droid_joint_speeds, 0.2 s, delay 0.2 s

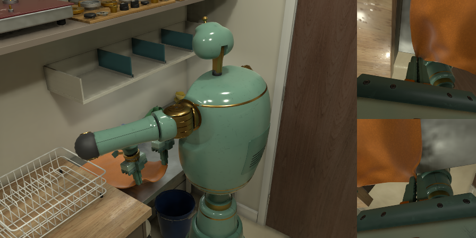R joints 47 3 -78 105 99 -127 -44, 259 67 949, -13 8 -99, 0 -100 -8, 4. L joints 88 62 -122 133 91 -75 -85, 259 244 948, -13 -8 -99, 0 -100 8, 2. Torso joints 434. Base. Camera -634 1103 1919, 54 -69 -48, -79 -61 -1

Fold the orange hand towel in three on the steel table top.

[0.37, -0.03, 0.01, 0.11, 0.44, -0.07, 0.27, 0.95, 0.53, 0.05, -0.09, 0.16, 0.46, -0.17, 0.02, 1.00, -0.012, 0.000, 0.000, 0.00]
